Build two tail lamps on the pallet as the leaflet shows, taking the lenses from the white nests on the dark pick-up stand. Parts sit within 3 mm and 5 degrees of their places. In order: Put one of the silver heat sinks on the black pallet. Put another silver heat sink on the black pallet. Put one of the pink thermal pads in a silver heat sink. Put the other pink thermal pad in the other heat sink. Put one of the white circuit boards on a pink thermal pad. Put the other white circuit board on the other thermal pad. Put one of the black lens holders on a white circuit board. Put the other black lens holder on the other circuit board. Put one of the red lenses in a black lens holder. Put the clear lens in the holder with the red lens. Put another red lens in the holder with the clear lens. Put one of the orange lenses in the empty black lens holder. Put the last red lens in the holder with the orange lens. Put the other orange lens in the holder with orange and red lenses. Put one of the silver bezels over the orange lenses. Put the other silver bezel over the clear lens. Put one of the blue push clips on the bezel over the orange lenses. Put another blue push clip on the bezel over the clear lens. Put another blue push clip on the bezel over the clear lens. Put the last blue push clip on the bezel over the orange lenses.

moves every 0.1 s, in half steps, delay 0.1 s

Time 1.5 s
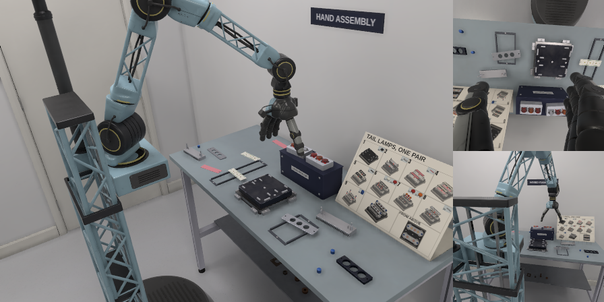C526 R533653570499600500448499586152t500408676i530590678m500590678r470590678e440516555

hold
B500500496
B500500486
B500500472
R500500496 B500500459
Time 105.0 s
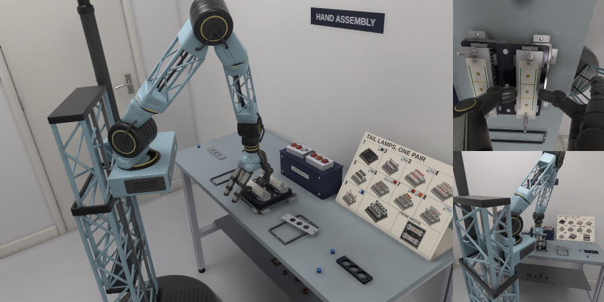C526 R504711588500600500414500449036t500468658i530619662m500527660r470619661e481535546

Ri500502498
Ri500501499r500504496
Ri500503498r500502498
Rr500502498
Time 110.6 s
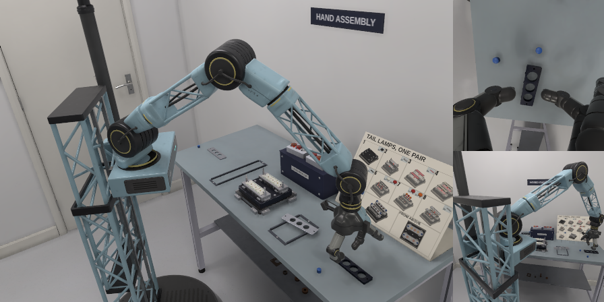C526 R571712483499600500582500557045t500465658i530625657m500533660r470622659e493562515

R509516478500516500500
R507512490498508500500
R502508498
R500504500
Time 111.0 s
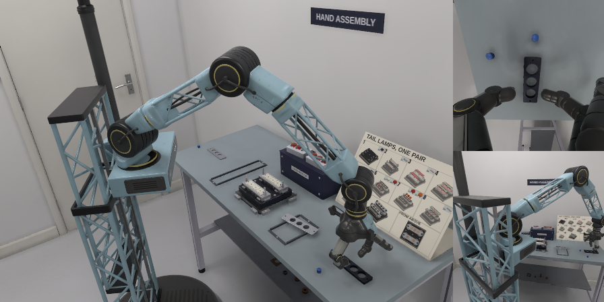C526 R573715480499600500588500548045t500465658i530625657m500533660r470622659e495566514

hold
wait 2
R500498500
hold
hold
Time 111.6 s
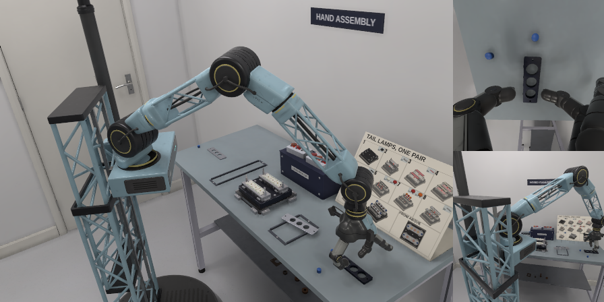C526 R573716480500600500587500548045t500465658i530625657m500533660r470622659e496567514

hold
R502508502
R504516504
R508528504
R508532504
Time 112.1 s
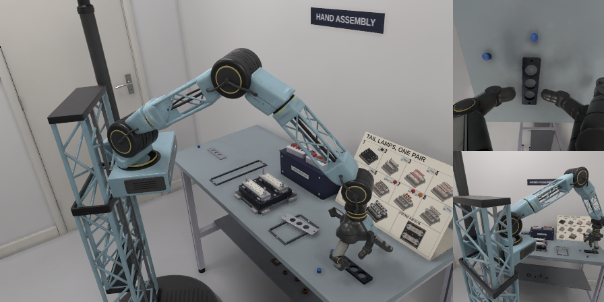C526 R573718480500600500588500548045t500465658i530625657m500533660r470622659e496568514

R504534504
R502528502
R500520500
R500512500
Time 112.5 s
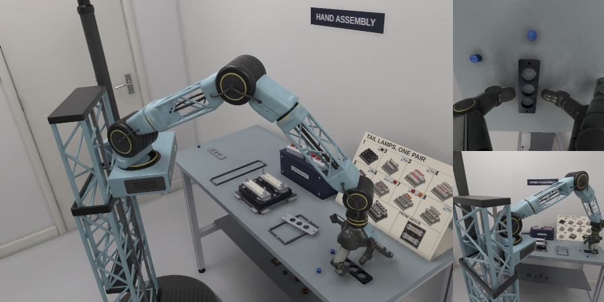C526 R574725481500600500588500548045t500465658i530625657m500533660r470622659e499573513

hold
hold
hold
Rt500501500m500496500r500502498
Rt500503500m500495500
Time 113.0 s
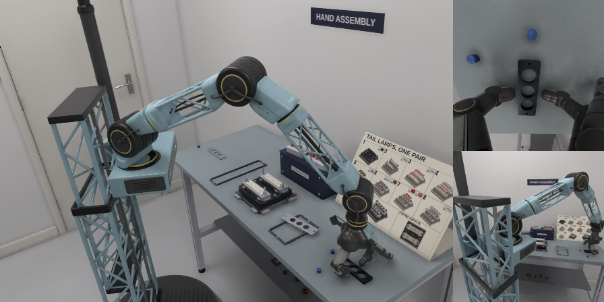C526 R574726481500600500587500548045t500465658i530625657m500533660r470622659e499574513

Rt500504500m500495500
Rt500506500m500495500r500503497
Rt500505500m500495500
Rt500504500m500495500
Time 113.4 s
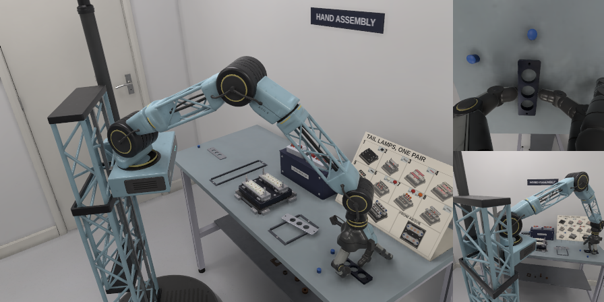C526 R574726481500600500587500548034t500469658i530625657m500527660r470621660e499574513

Rt500503500m500495500
Rt500500499i500499501m500498499
Rt500501499i500494505m500496498r500500499
Ri500493506r500497502
Rt500503499i500493506m500495498r500496503
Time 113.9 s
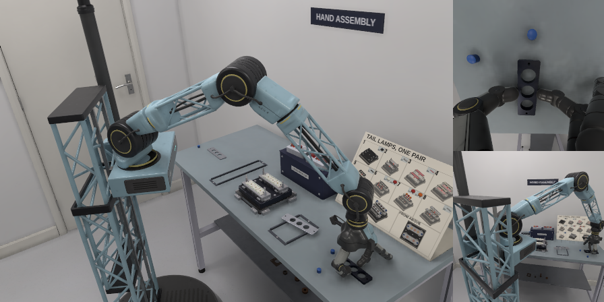C526 R574725481500600500587500548031t500470658i530622659m500525660r470618663e499574513

R500498500i500492506r500499501
R500490500i500492506r500501499
R500478500
R500466500i500495503
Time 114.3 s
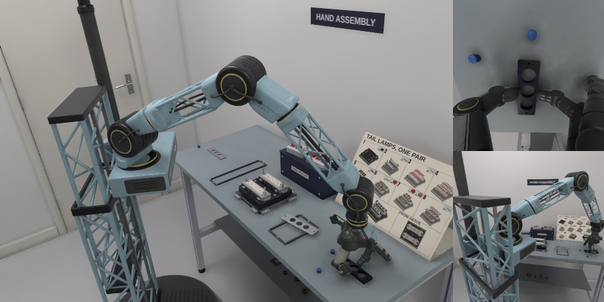C526 R574724481500600500587500548030t500471658i530613667m500524660r470614666e499573513

R498456500r500497502
R500458500i500497502r500495503
R500470500i500496502r500495503
R500484500r500496502
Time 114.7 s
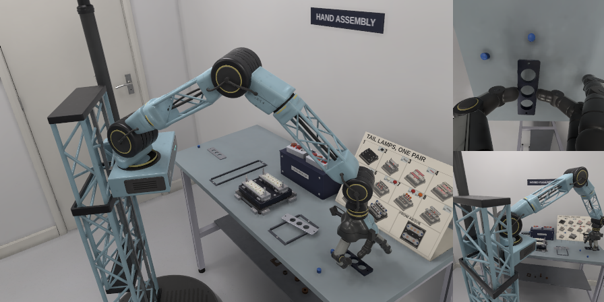C526 R574716481500600500587500548030t500471658i530608669m500524660r470610668e496568514

Rr500496502
hold
hold
R498498506500496500500t500504498i500502499m500495498r500501500
R495492514500490500500t500508497m500489496
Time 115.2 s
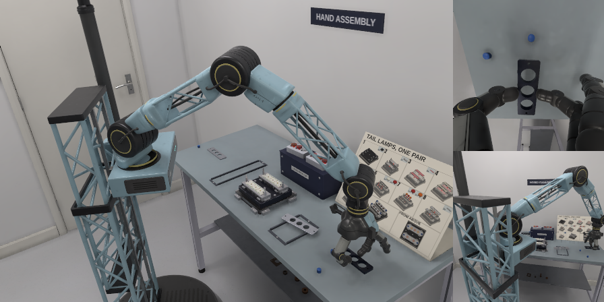C526 R574714481500600500587500548030t500471658i530605671m500524660r470606670e496566515

R491486524500482500500t500509496i500500501m500487494r500498501
R484484533500474500500t500510496i500498501m500485494r500496502
R482480543500468500500t500511495i500496502m500484493r500496502
R479478549500464500500m500483492r500497502
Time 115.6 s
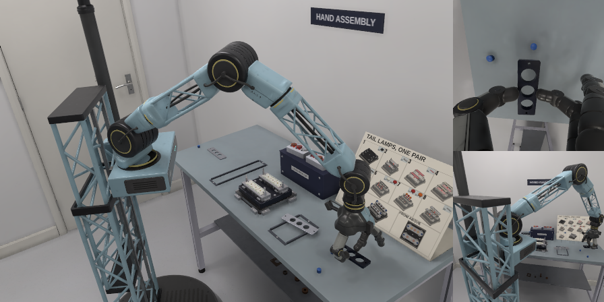C526 R572712485500600500580500559029t500471658i530606671m500524660r470605671e494563516

R479482551500462500500i500497502r500497502
R479486551500462502500t500512494i500497502m500482491r500496502
R479488551500462502500i500496502m500481491r500496502
R479488551500462500500
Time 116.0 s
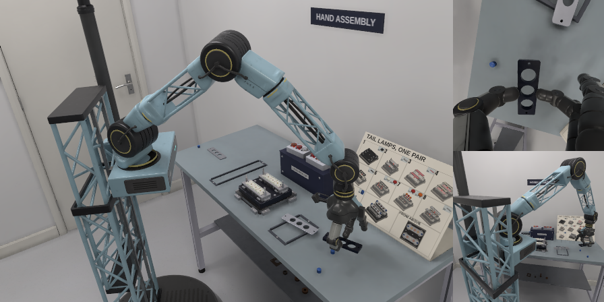C526 R568708496500600500561500579029t500471658i530601673m500524660r470601673e490555518

R479490549500462500500t500513494i500497501m500480490r500497501
R479490551502462500500i500497501r500497501
R479492551502462502500
R479490551500462502500
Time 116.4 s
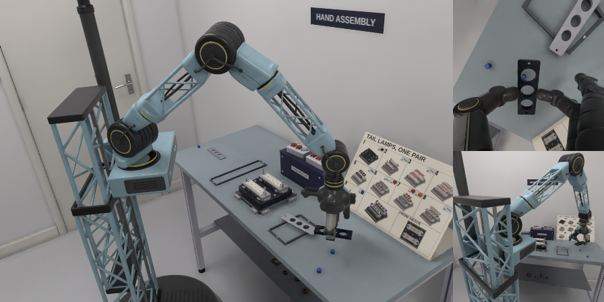C526 R563706507500600500535500594029t500471658i530597675m500524661r470597675e486550520

R479490553500462500500i500499501r500499501
R479490551500462500500
R479490549500462500500
R479492551500462500500
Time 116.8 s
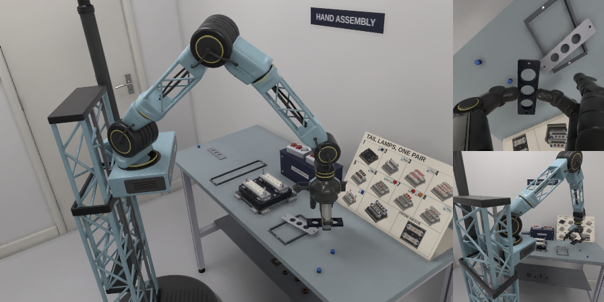C526 R559704516500600500511500599029t500471659i530596676m500524661r470596676e483546522

R479492553500462500500
R479490551500464502500
R479490551502464502500
R479490549502462500500
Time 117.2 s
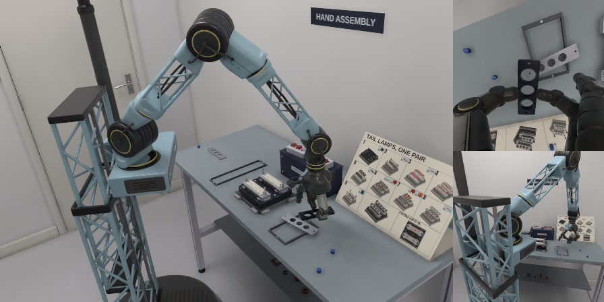C526 R554702529500600500479500598029t500471659i530595676m500524661r470595676e481542525

R477490549500462500500e489484515
R477490551500462500500e491484518
R481492553500462500500
R479492549500462502500
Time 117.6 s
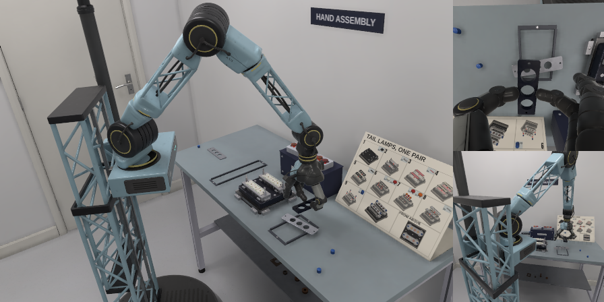C526 R549700540500600500451500587029t500471659i530595676m500524661r470595676e478539527

R479490549500462502500
R479490551500462500500
R479490551502462500500
R477492549502462500500
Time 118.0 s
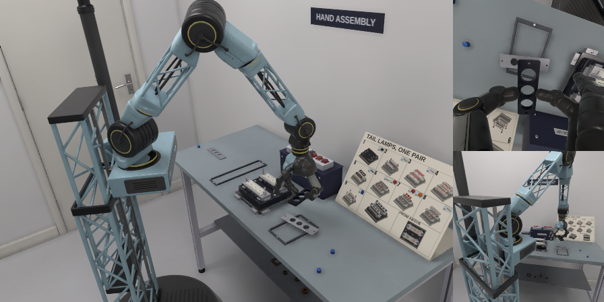C526 R544698550500600500428500570029t500471659i530595676m500524661r470595676e477536530

R479492549500462500500
R479492553500462500500
R479492553500462502500
R479494551500462502500
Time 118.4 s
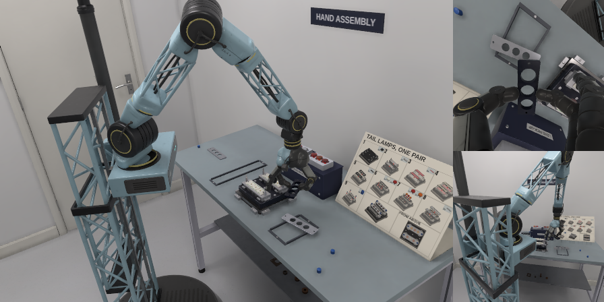C526 R540696561500600500411500546029t500471659i530595676m500524661r470595676e475534532

R479498549500462500500
R479500551502462500500
R479500551502462500500
R479500551500462500500
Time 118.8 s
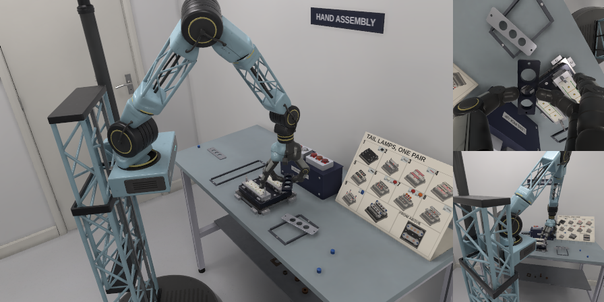C526 R535696571500600500403500522029t500471659i530595676m500524661r470595676e475534534

R479500551500462500500
R477500551500462500500
R479502551500462500500
R479502551500462500500
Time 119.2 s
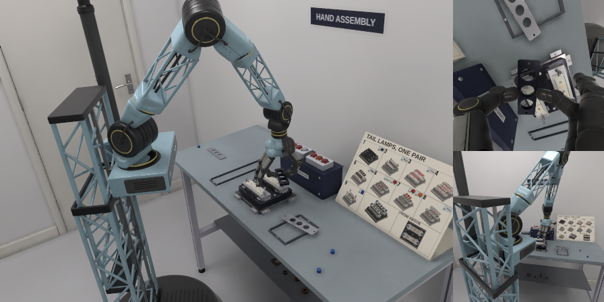C526 R530695583500600500401500490029t500471659i530595676m500524661r470595676e476534537

R479504551500462500500
R479506549500462500500
R482514543502468500500
R486522535502474500500
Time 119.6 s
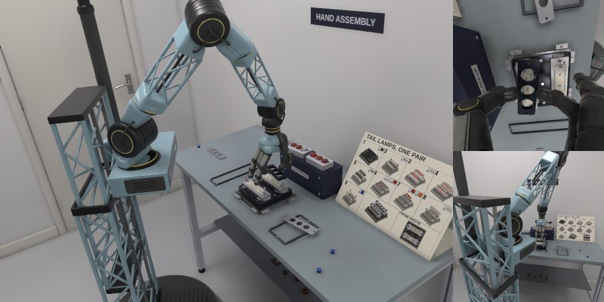C526 R525696594500600500408500462029t500471659i530595676m500524661r470595676e479535540

R491528522500482500500
R495530512500492500500
R498524506500498500500
R498516500
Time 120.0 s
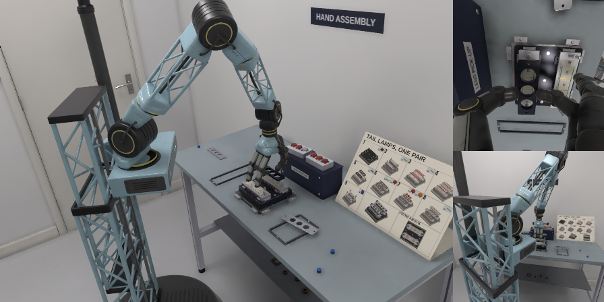C526 R523702599500600500414500449029t500471659i530595676m500524661r470595676e484539543

R500508498
R500502500
hold
hold
Rt500514493i500512494r500512494
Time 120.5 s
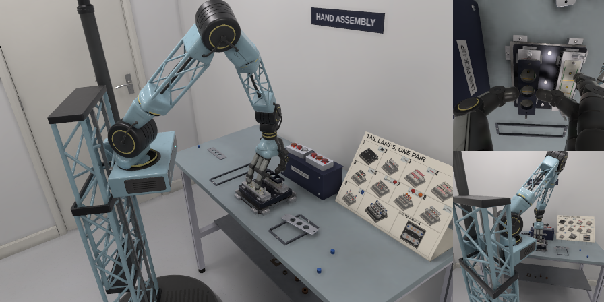C526 R523704599500600500414500449029t500471659i530595676m500524661r470595676e486540544

hold
Ri500511494r500511494
Ri500511493r500511493
Ri500511493r500511493
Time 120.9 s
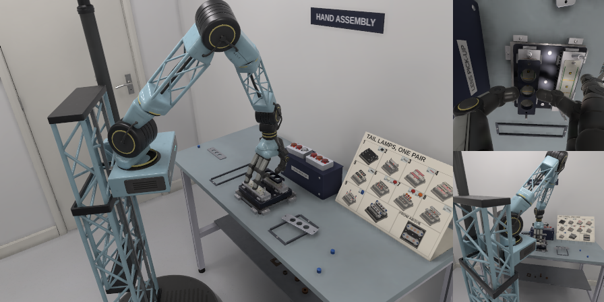C526 R523704599500600500414500449029t500471659i530607670m500524661r470607670e486540544

Ri500510492r500510492
Ri500506495r500506495
Rr500504497
R500500500500498500500
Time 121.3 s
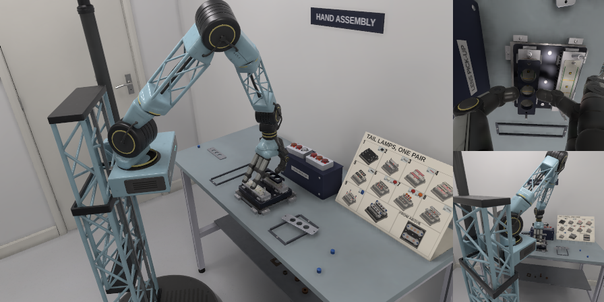C526 R523704599500600500414500449029t500471659i530615665m500524661r470616665e485540544

hold
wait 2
R500502500
R500508500
R500512500
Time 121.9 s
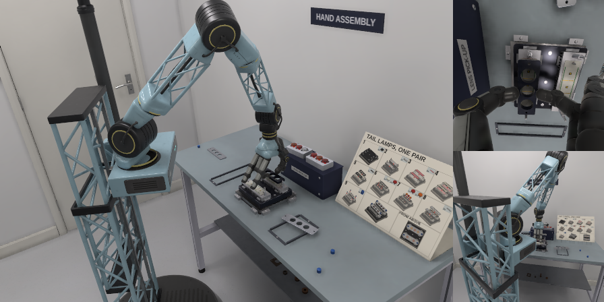C526 R523705599500600500414500449029t500471659i530616664m500524661r470619662e486540544

R500512500
R500510500
hold
hold
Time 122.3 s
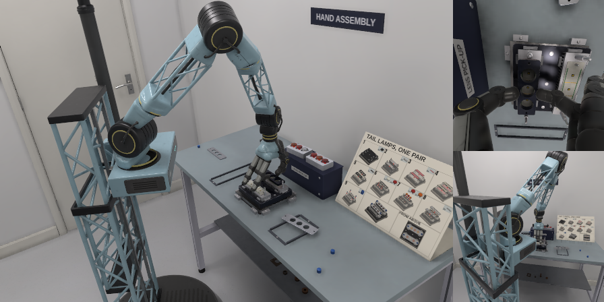C526 R523707599500600500414500448029t500471659i530616664m500524661r470619662e487541544

hold
R498506498
R498510498
R498514498
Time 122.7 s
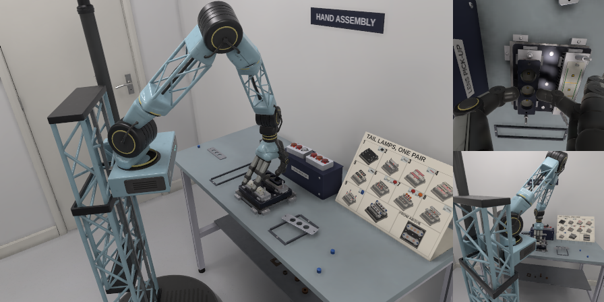C526 R523707599500600500414500448029t500471658i530616664m500524661r470619662e487541544

R500516498
R500518500
R498520500
R498520498r500504497
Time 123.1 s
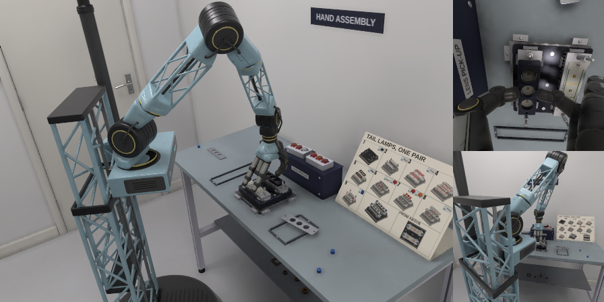C526 R523708599501600500414501448030t500471658i530616664m500525660r470619662e488542545

hold
R498514500r500504497
Rr500504496
R498506500t500511495r500504496
R498500500m500484494
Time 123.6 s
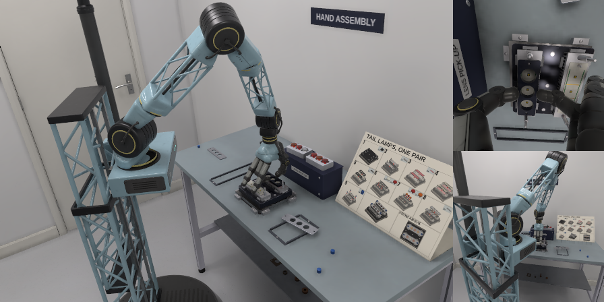C526 R523709599500600500414500449030t500471658i530616664m500524659r470623658e489543545

R500496500
R500494500
R500494500
hold
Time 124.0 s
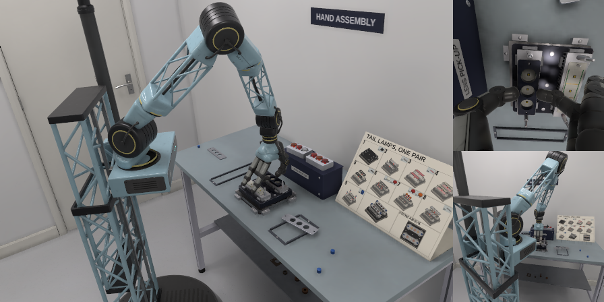C526 R523708599500600500414500449029t500471658i530616664m500524660r470623658e488542545

hold
Rm500484493
hold
hold
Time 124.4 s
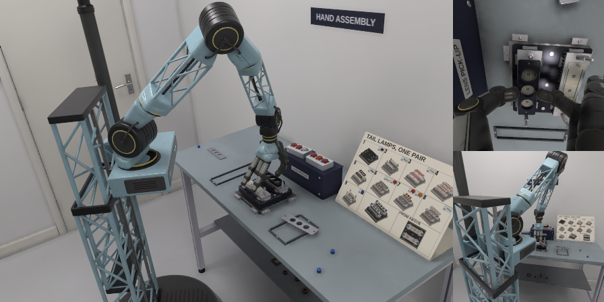C526 R523708599500600500414500449029t500471658i530616664m500524661r470623658e488542545

R500500500t500505498i500502498m500492497r500502498
R500502500t500499500i500501500m500499500r500501500
R500502500m500501500
Rt500499500i500501499
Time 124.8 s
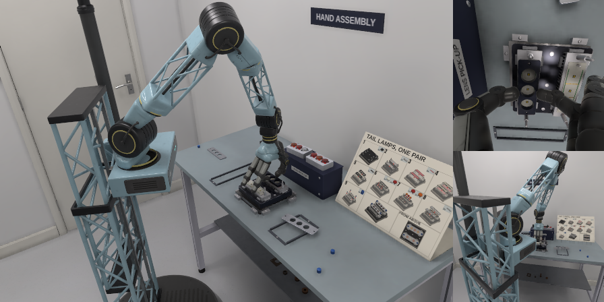C526 R523708599500600500414500449029t500471658i530615665m500524661r470623659e488542545

Rt500498500i500499501m500502500r500499501
Ri500501500m500502500r500501500
Rt500495500i500503498m500506500
Ri500506495r500501499
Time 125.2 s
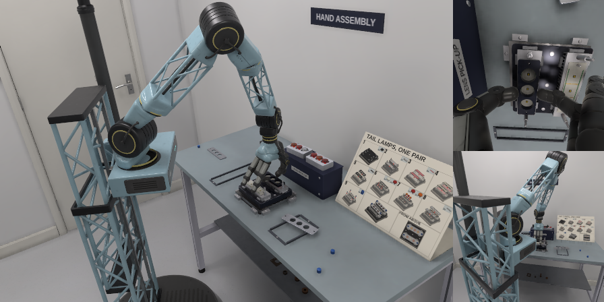C526 R523708599500600500414500449033t500469658i530616664m500526661r470624658e488542545

Rt500497500m500505499
Ri500505495m500502499
Rt500501500i500504497m500500499r500503497
R500494500t500498500i500503497m500502500
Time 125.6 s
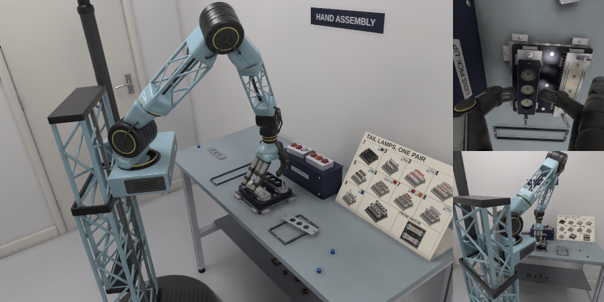C526 R523708599500600500414500449042t500466658i530621660m500531660r470622659e488542545

R500484500
R500470500
R500458506t500499500r500504496
R501450522500498500500
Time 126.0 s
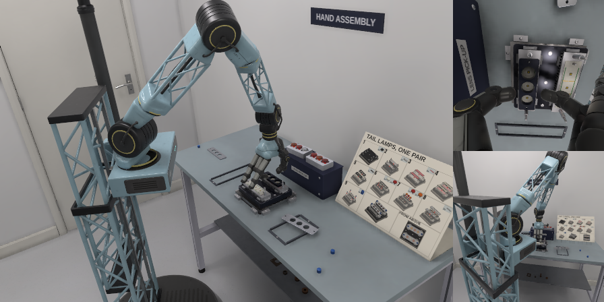C526 R523704599500600500414500449044t500465658i530624657m500533660r470622659e486540544

R504450542
R511454567500498500500
R516460585
R519468595500496502500
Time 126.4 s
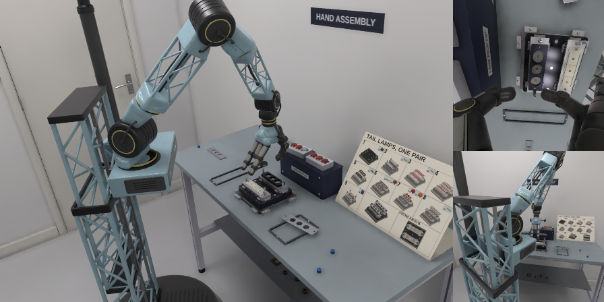C526 R524693610501600500415500447045t500465658i530624657m500533660r470622659e482536546

R523476601
R529490600500496500500
R533502600
R539516598502496498500
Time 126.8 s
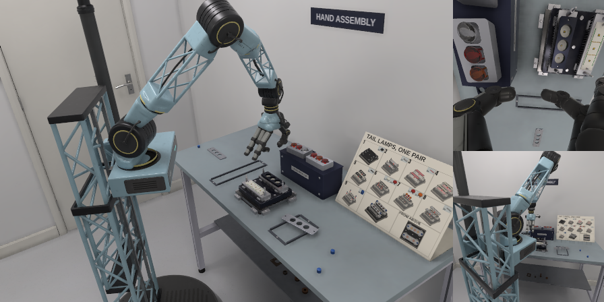C526 R529689631500600499416499445045t500465658i530624657m500533660r470622659e487539556

R545524596502496498500
R549528591
R553530589500496498500
R556536585
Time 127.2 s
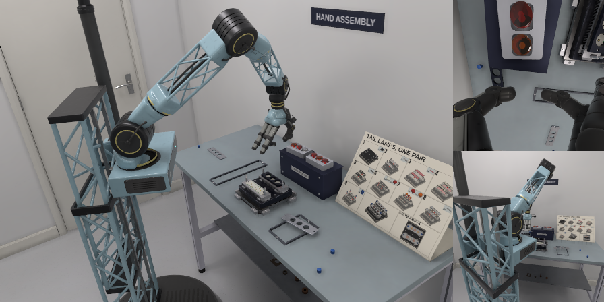C526 R539695652499600500418499443045t500465658i530624657m500533660r470622659e498551569

R556540579502496498500
R555550567
R549560555
R538562540500498498500
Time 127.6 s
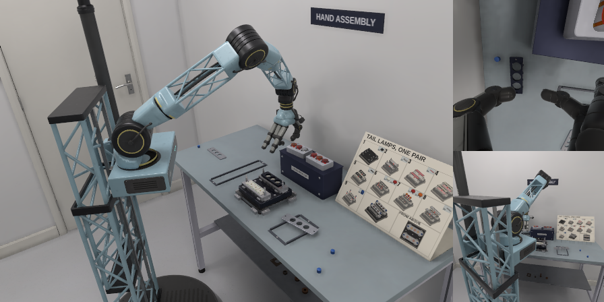C526 R550704668499600500419499441045t500465658i530624657m500533660r470622659e507566582

R525554527
R513536513
R506520502
R502508500
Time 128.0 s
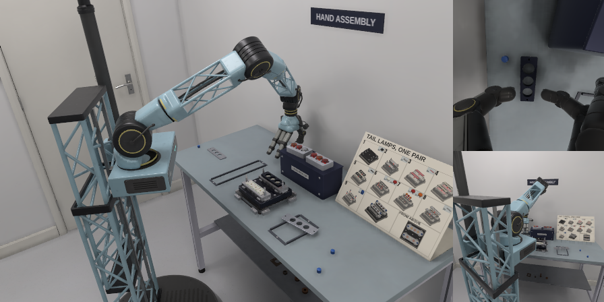C526 R555715674499600499420499440045t500465658i530624657m500533660r470622659e512578590

hold
hold
hold
R500500498
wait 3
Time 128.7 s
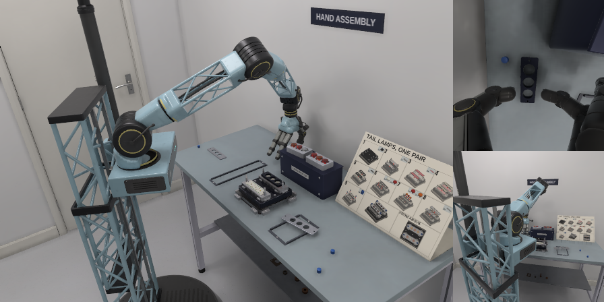C526 R555715674500600500420500440045t500465658i530624657m500533660r470622659e512578590

R500508500
R498518500
R498528498
R498534498
R500534498
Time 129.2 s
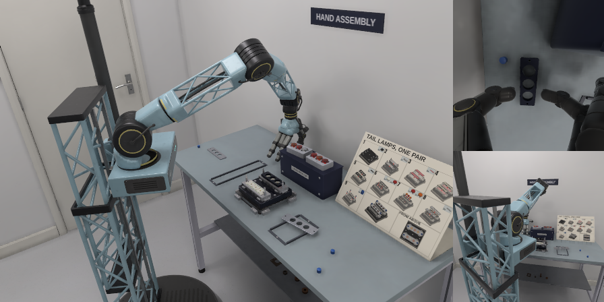C526 R555718674500600500420500440045t500465658i530624657m500533660r470622659e512580590

R500530500
R500520500
R498512498
hold
